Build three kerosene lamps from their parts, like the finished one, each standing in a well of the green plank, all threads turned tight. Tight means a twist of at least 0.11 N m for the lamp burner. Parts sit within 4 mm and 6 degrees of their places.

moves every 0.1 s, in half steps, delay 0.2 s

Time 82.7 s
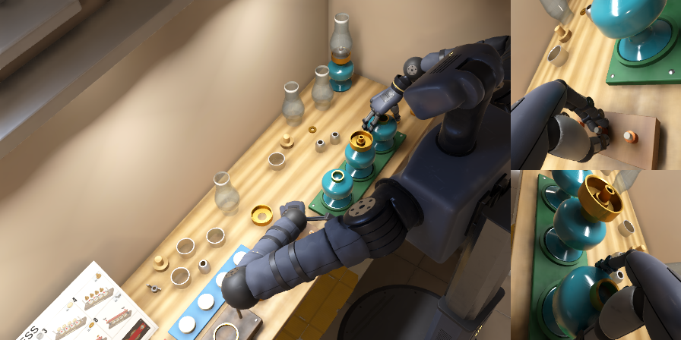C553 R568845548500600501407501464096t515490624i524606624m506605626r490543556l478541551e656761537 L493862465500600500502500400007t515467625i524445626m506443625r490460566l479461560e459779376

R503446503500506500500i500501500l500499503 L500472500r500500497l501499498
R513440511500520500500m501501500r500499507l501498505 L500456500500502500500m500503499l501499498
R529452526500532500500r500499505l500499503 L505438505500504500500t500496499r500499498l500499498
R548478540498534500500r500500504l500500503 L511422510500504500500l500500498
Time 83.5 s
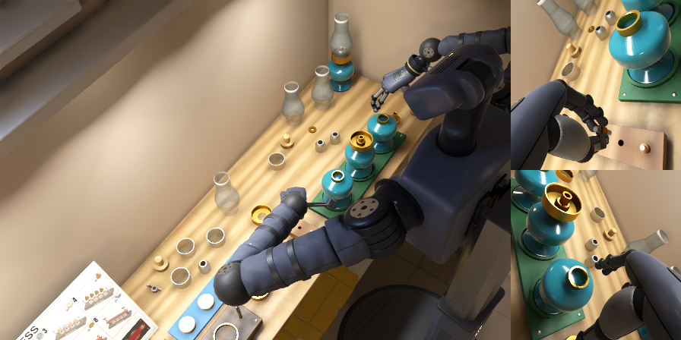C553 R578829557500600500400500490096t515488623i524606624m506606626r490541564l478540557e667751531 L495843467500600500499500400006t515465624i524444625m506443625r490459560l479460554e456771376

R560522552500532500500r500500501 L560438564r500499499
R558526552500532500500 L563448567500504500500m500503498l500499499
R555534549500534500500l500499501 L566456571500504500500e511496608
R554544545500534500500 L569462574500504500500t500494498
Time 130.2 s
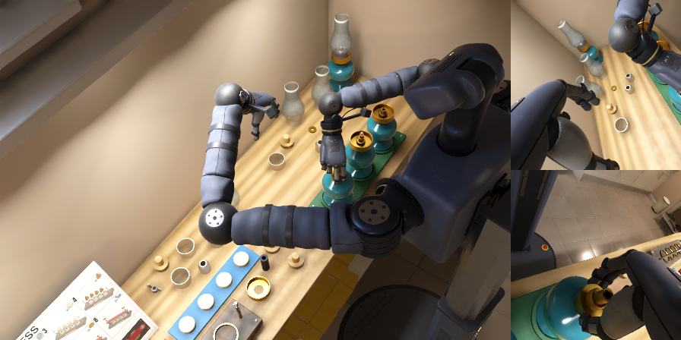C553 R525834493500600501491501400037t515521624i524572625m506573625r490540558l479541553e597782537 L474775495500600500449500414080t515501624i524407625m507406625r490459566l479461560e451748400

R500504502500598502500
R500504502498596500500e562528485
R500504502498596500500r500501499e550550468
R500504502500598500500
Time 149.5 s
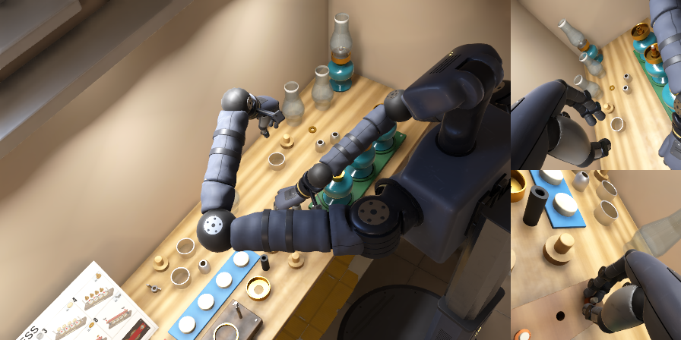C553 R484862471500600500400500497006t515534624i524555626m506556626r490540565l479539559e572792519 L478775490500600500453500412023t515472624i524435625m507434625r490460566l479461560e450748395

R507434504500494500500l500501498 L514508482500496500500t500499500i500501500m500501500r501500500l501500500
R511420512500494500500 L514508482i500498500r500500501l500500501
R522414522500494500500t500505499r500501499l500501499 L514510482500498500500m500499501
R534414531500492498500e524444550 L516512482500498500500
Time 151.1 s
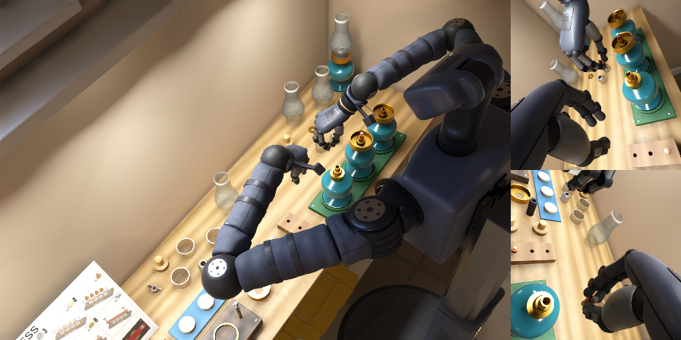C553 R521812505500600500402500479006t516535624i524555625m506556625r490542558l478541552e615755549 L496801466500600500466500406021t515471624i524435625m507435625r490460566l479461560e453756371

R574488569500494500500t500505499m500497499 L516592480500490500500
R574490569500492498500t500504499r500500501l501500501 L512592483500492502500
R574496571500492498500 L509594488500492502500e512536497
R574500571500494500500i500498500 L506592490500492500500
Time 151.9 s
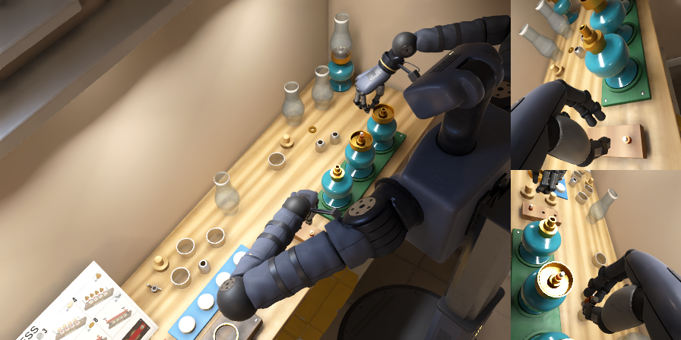C553 R554808537499600500405499470006t516534624i524555626m506556626r490542559l479541553e655748539 L502841458500600500479500402021t515471624i524435625m507435625r490460566l479461560e459772366

R537522534502494500500 L500520500500494500500
R524524521500494500500 L500506500
R511514510 L500500500
R503504503
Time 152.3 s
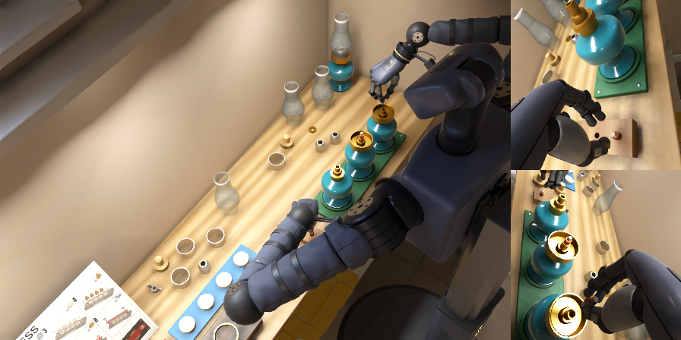C553 R566811547500600500406500465006t516534624i524555626m506556626r490542559l479541553e661748535 L502850458500600500485500401021t515471624i524435625m507435625r490460566l479461560e461778366

R500500500
hold
R500502498 L500504500
R500514500498500499500 L500522500
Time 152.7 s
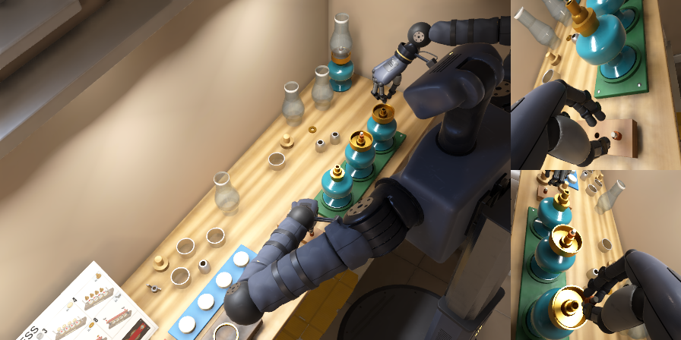C553 R568813549500600500407500463006t516534624i524555626m506556626r490542559l479541553e662749535 L502850458500600500485500401021t515471624i524435625m507435625r490460566l479461560e461778366

R500528500497500497500 L502540500
R500528500498500499500 L500548500
R500522500 L500544500
R500518500 L500532500
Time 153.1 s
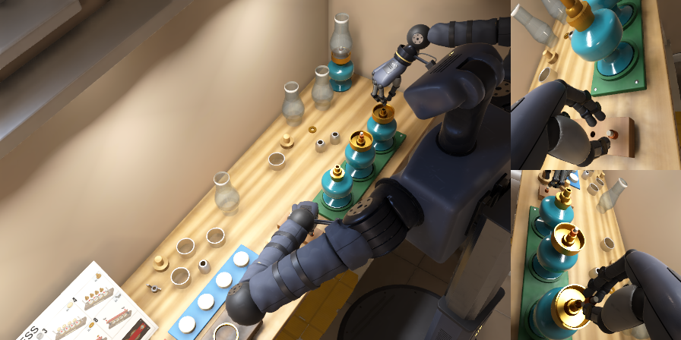C553 R568816549501600499407500463006t516534624i524555626m506556626r490542559l479541553e661749536 L502855458500600500485500401021t515471624i524435625m507435625r490460566l479461560e462780367

R500518500 L500520500
R502518500
R500516500 L500502500
R500510500
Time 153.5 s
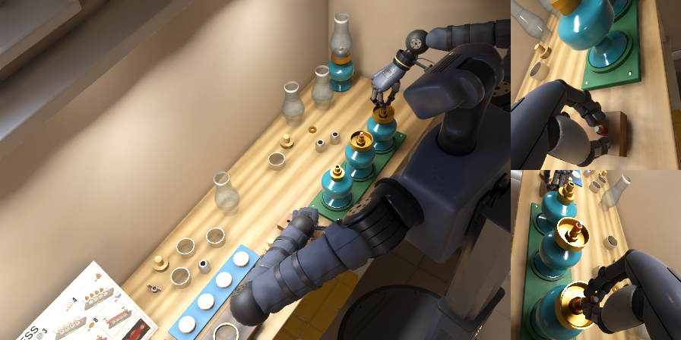C553 R568821549501600498407500463006t516534624i524555626m506556626r490542559l479541553e660751536 L502862458500600500485500401021t515471624i524435625m507435625r490460566l479461560e464784368

hold
hold
Rt499503499m500498499 L500500500500502500500t500496500i500503500m500504500
Rt500501500i500499500m500499500 Lt500495500i500504500m500505500
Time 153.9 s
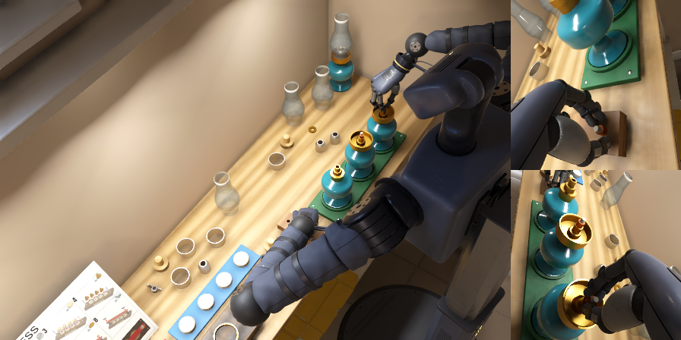C553 R567823549501600498407500463006t516534624i524555626m506556626r490542559l479541553e659751536 L502863458500600500485500401021t515471624i524435625m507435625r490460566l479461560e464784368

Rt500499500i500501500m500501500 Lt500495500i500504500m500505500
Rt500498500i500502500m500502500 Lt500495500i500504500m500505500
R500498500t500497500i500504500m500503500 Lt500496500i500504500m500505500
R500496500t500495500i500505500m500504500 Lt500496500i500504500m500505500
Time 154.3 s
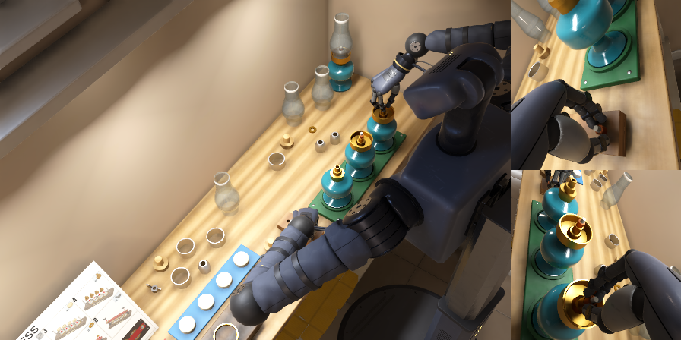C553 R568823549501600498407500463007t516533624i524555626m506557626r490542559l479541553e659751536 L502863458500600500485500401013t515467624i524438625m507439625r490460566l479461560e464784368

R500490500t500488500i500514500m500513500r500500502l500500502 Lt500501500i500504500m500500499
R500480500t500483500i499516499m500517499r500500503l500500503 L500498500i500505500
R500466500t500488500i500516499m500515499r500501503 L500492500t500496499i500501500m499503499
R498458500500502500500r500500502 L500482500t501490497i499501499m499505499r500500498l500500499
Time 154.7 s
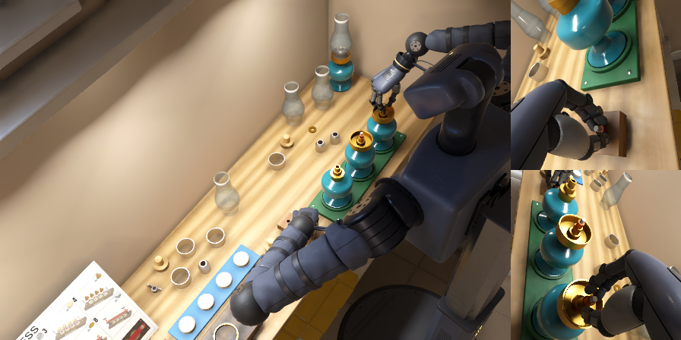C553 R568822549501600498407500463020t515527624i524562626m506563626r490542559l479541554e659751536 L502863458500600500485500401008t515465625i524442625m507442626r490460566l479461560e464784368

R488456501500516500500r500500502l500500502 L500466500500498500500t501492498i499499499r500500497l500500497
R472460505500530500500e500488502 L502452500i499501499
R453480509500534500500r500500502e480492513 L502434501i500503499r500500497l501500497e484468500
R439502512500534500500r500499501l500499501 L504420507t499494498r500500497l501499498
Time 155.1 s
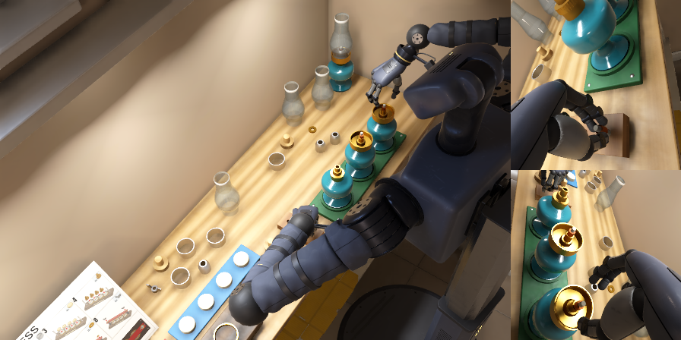C553 R567814549501600498405500468047t515515624i524578625m506577625r490542563l478541557e661749535 L502858458500600500485500401006t516464624i524442625m506443626r490460565l479461558e463782367

R435516513502536500500r500499501 L509414519
R437524513502538500500 L517410527r500499498l500499499
R441530512500536502500r500499501l501499501 L525412537
R445534511500536502500 L532418548
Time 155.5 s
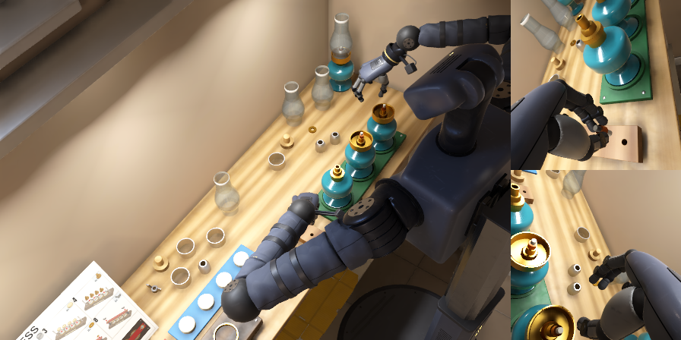C553 R554813551501600498400501495047t515515624i524578625m506578625r490542565l478540558e654749539 L503842460500600500486500401006t515464624i524443625m506443626r490460561l479460555e460776368

R449542510502536500500r500499501 L539430559m500504498r500499499l500500499
R453546511502538500500 L542440566e491504601
R457552510500538500500 L544452572
R463556507500536500500 L549460575r500500499
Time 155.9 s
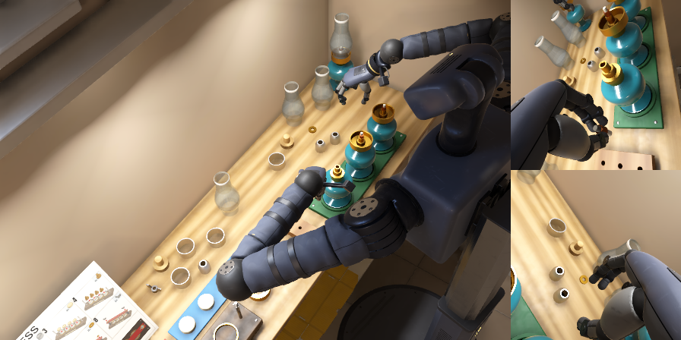C553 R542820554500600499402500522047t515515624i524578625m506578625r490541566l479539559e643753544 L510824470500600500485500401006t515464624i524443625m506443625r490459560l478460555e457775382

R468558505502536501500 L545472569
R475560506502536501500e455540500 L539482561
R480562503502536500500 L531490546
R484562502502538500500 L522496532
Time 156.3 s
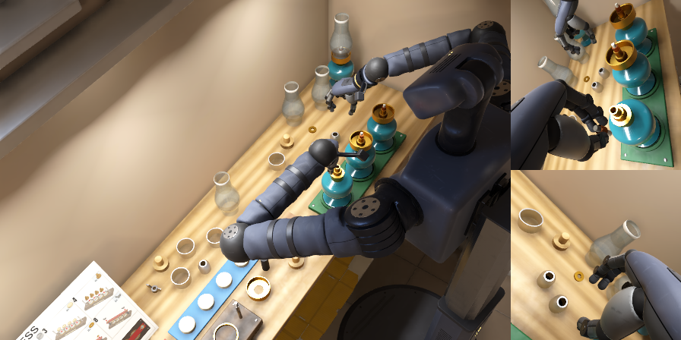C553 R533833556500600499412500548047t515515624i524578625m506578625r490540566l479539559e632761546 L520815486500600499485499401006t515464624i524443625m506443625r490458559l478460554e459777406

R490558500500538500500 L510500516
R494548499500536500500
R498538499502536500500
R498526500502534500500
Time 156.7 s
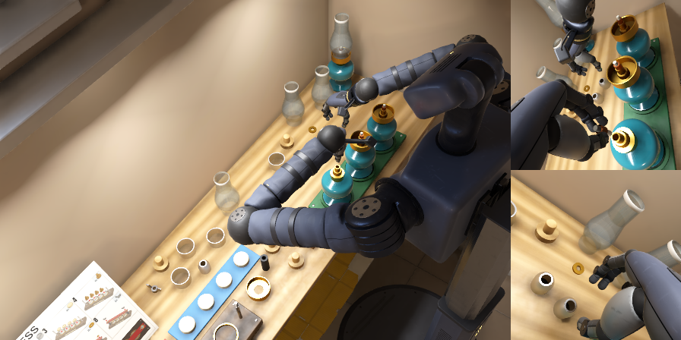C553 R530846557500600499430500571047t515515624i524578625m506578625r490540566l479539559e623771544 L525813494500600499485499401006t515464624i524443625m506443625r490458559l478460554e462778416

R500514500500520500500
hold
hold
hold
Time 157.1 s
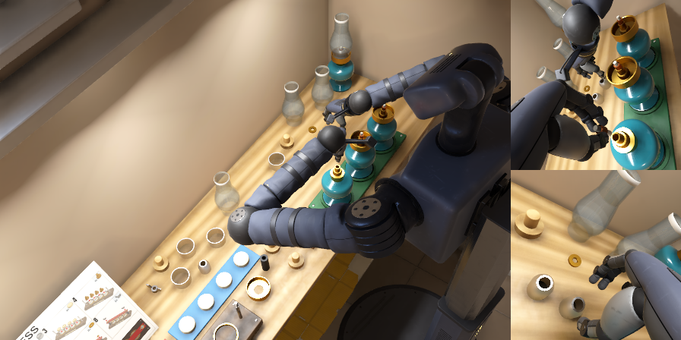C553 R529853557500600500447500585047t515515624i524578625m506578625r490540566l479539559e619777542 L525813493500600500485500401006t515464624i524443625m506443625r490458559l478460554e462778416

R500522500e489506498 L499514496507500504500
R500544498e486514495 L498528492512500507500
R500550498 L498530492
R500546498 L501522498502502501500
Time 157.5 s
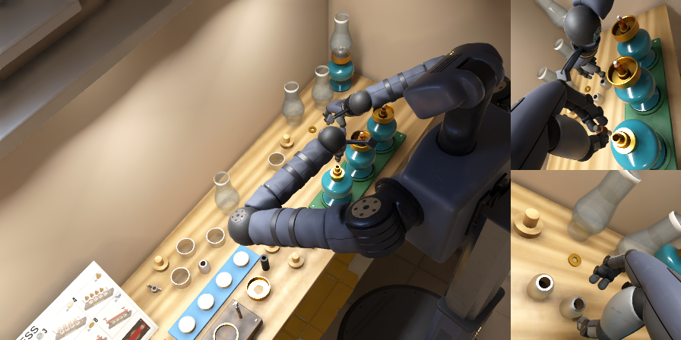C553 R529855557500600500447500585047t515515624i524578625m506578625r490540566l479539559e618777542 L525815493499600502485502401006t515464624i524443625m506443625r490458559l478460554e462779415

R500534500 L500520500
R500522502 L500518500
L500518500
L500516500
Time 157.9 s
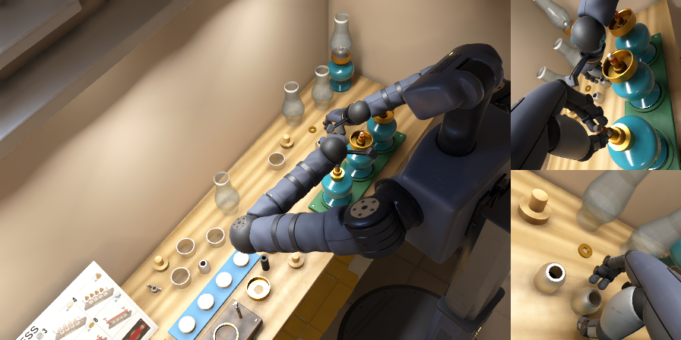C553 R529865556500600500447500585047t515515624i524578625m506578625r490540566l479539559e616782540 L525820493497600505485505401006t515464624i524443625m506443625r490458559l478460554e463782412

hold
L500502500
hold
hold
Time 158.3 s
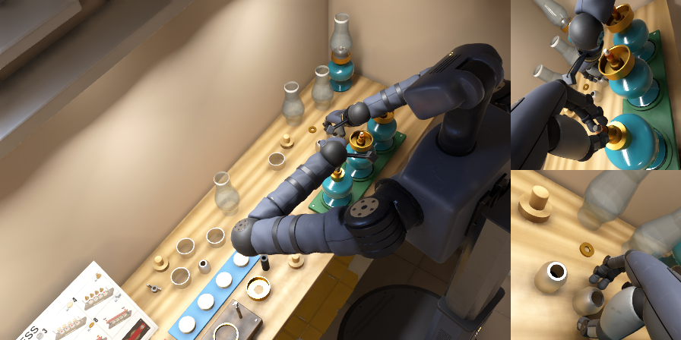C553 R529866557500600500447500585047t515515624i524578625m506578625r490540566l479539559e615782540 L525823493497600506485505401006t515464624i524443625m506443625r490458559l478460554e463784411

Rt500508500i500492500m500492500 Lt499497499i499501499m500502499
Rt500512500i500488500m500489500 Lt500499500i500499500m500501500
Rt500512500i500489500m500489500 Lt500501500i500498500m500498500
Rt500504500i500497500m501500500 L500500500t500503500i500497500m500497500
Rt500503499i499501500m500501500r500500499l500500499 Lt500504500i500496500m500496500
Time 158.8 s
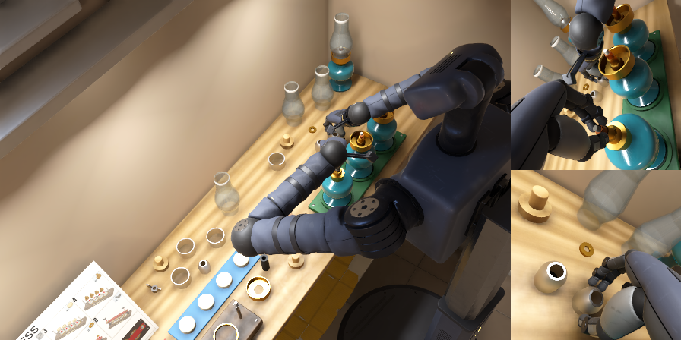C553 R529866557500600500447500585035t515521624i524571625m506571625r490540566l479539559e615782540 L525823493497600505485505401007t515465624i524443625m506443625r490458559l478460554e463784411

R500502500t501507498i499499499m500499499r500500497l501500497 L500496500t500508500i500492500m500492500r500500502l500500501
Rm500497499 L500484500t500515500i500485501m500484500r500502503l500501503e495488505
R500498498t501508498i499494499m500494498r500500497l501501497 L500472498t500521500i500479501m500481500r500502503l501501504e491480506
R500490500m500494499r500500497l501500497 L491464490500506500500t500525500i500475501m500478501r500502503l501501504
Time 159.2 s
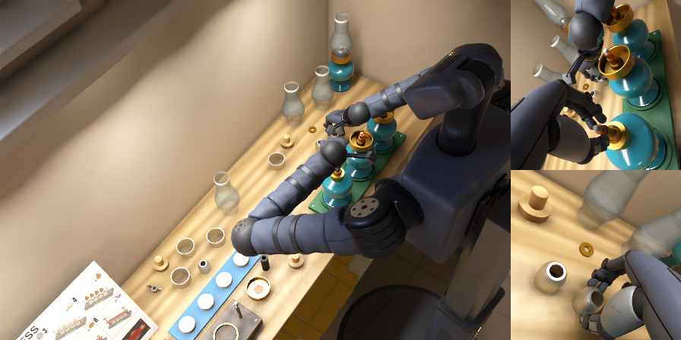C553 R529866557500600500447500585032t515524624i524571625m506570625r490540565l479539558e615782540 L525823493497600505485505401016t515469625i524438625m506438625r490458559l478460554e463784411

R500478500t500507499 L480462476500514500500t500522500i500478500m500478500r500500502
R500462498t500508499i500495499m500496499r500500497l500500498 L460474452500518500500r500500502l500500502
R499448496500498500500 L441488434500518498500r500500502
R499436496502486500500i500496499r500501497l500501498 L434498423498518499500r500500502
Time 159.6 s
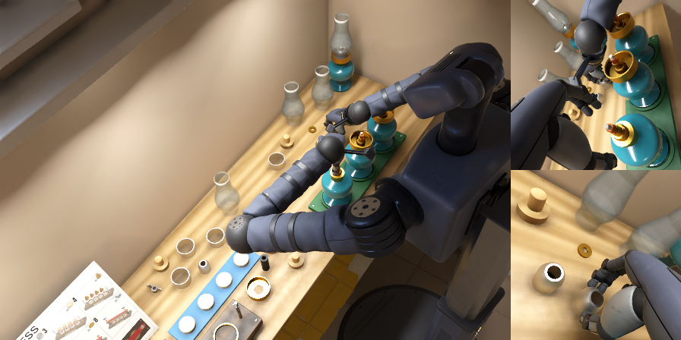C553 R529864557500600500447500585030t515523624i523569625m506569625r490540561l479539555e616781540 L523816490497600505480505402070t515496625i524410626m506412626r490461563l479461558e460778409

R501428496500472500500e527450520 L434502423498518499500r500499501
R505424495500466500500 L437504426498516499500r500499501
R508426490500464500500r499501498l500501499 L438504428498516500500
R508426484498464500500 L435506427498518500500
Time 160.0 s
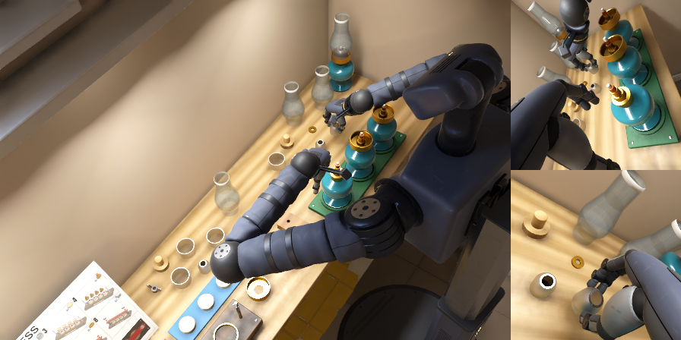C553 R529850556500600500438500579031t515523624i524569625m506568625r490541558l479540552e621774544 L509815474498600505466504406083t515502625i524404626m506404625r490460566l479461560e454769384

R511428477498464500500 L435508425498518500500
R513432470500466498500r500502499l500501499 L435510425498518499500
R516434465500466498500 L435510427498518499500
R519440460500464500500e533458500 L435512427498518500500
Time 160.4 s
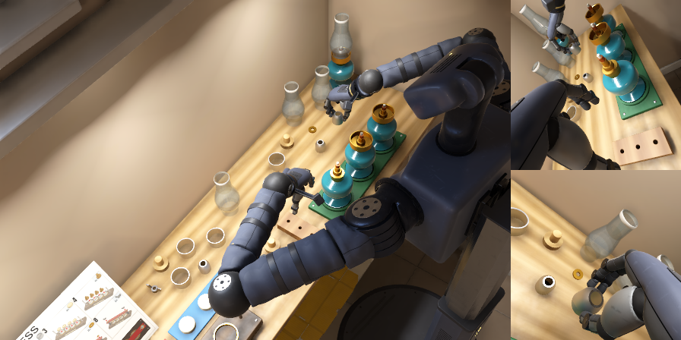C553 R531833553500600500419500559031t515523624i524569625m506569625r490542556l478541551e629764546 L494816458499600504454503411084t515502625i524404626m506404625r490460566l479461560e457758361

R522446454500464500500 L437516426498518500500
R527452448498466500500 L437520426498518500500
R527460442498466500500 L438522428498518500500
R529466440500466500500 L440530430498518500500
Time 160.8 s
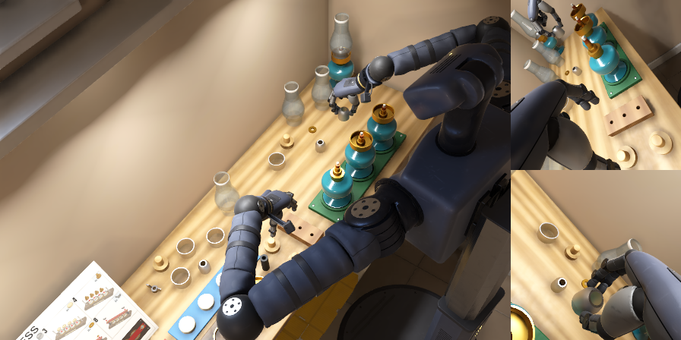C553 R535820544500600501406500535031t515523624i524569625m506569625r490543556l478542551e636755546 L480819442500600503443502418084t515502625i524404626m506404625r490460566l479461560e464751345

R530474437500466498500 L441538434498518500500
R528482444498464499500 L447554441498520500500
R523488451498464500500 L455568451498520500500
R516494463500466500500 L469582466498518500500
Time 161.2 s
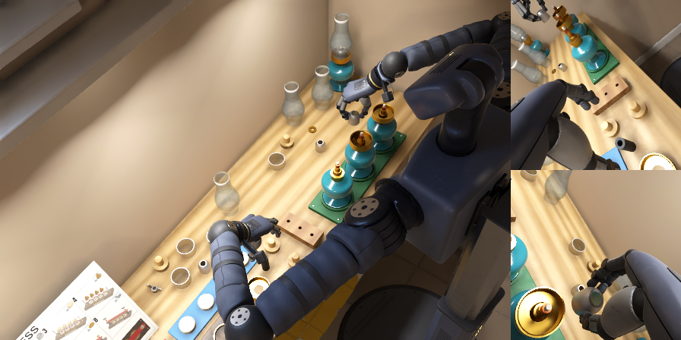C553 R542812530500600501400500509031t515523624i524569625m506569625r490543556l478542551e644751544 L466825426500600502433502426084t515502625i524404626m506404625r490460566l479461560e468748339

R512498474500468498500 L481590480498518500500
R505500486498480499500 L489584490498518500500e478532538
L495572495499516502500e480528538
R500500500 L498554500499516502500e487526530
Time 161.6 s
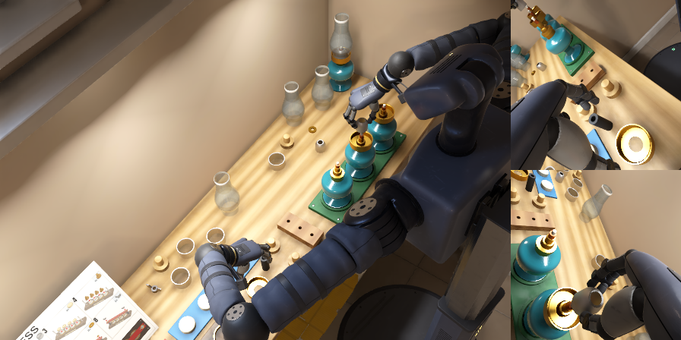C553 R546810521500600501402500483031t515523624i524569625m506569625r490543556l478542551e646750543 L459843418501600501423502436084t515502625i524404626m506404625r490460566l479461560e465753344

L504538499498516500500e491526525
L502518500498510500500
L500506500
hold
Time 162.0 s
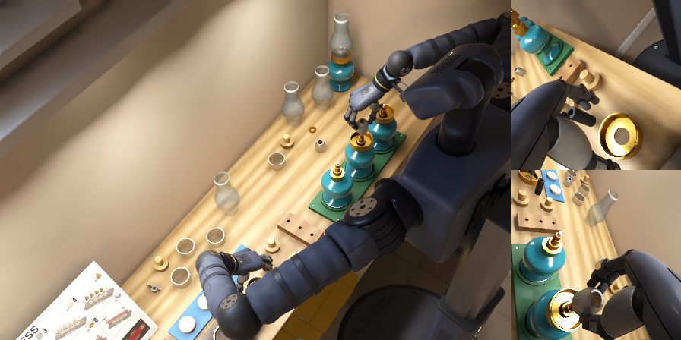C553 R546810521500600500402500480031t515523624i524569625m506569625r490543556l478542551e646750543 L458856417501600500415501447084t515502625i524404626m506404625r490460566l479461560e462760351

hold
R502522500 L501520498
R502544501 L503540495
R500552502t501509498 L503546495
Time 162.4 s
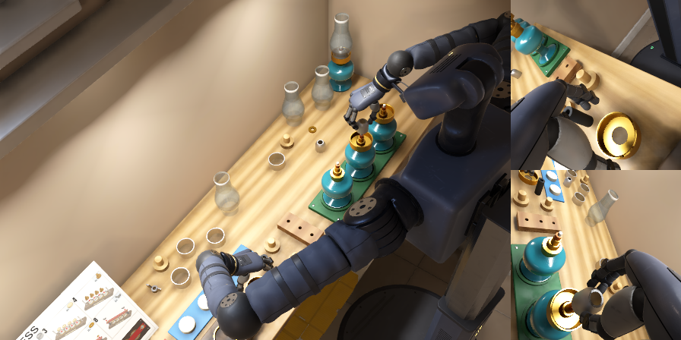C553 R546811521500600500402500480031t515523624i524569625m506569625r490543556l478542551e646750543 L458857417500600500415500448084t515502625i524404626m506404625r490460566l479461560e461760352

R500548502502500500500e490510502 L502540500
R500538500 L500530500
R500524500 L500518500
R500516500 L502508500
